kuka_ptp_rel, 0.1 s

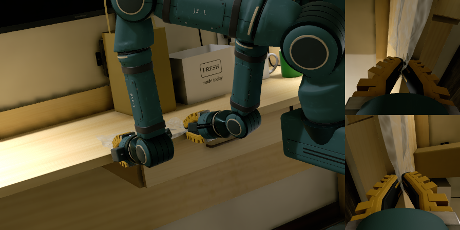R joints -69 89 -29 103 47 -57 101, 535 201 7, 96 20 -22, 22 0 98, 0. L joints 31 53 -17 118 -39 -79 -93, 537 411 6, 98 1 -22, -22 0 -98, 0. Torso joints 22. Camera -754 952 444, 85 -46 -26, -50 -85 -14

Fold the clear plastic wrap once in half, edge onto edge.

R: GRIP(0.4)
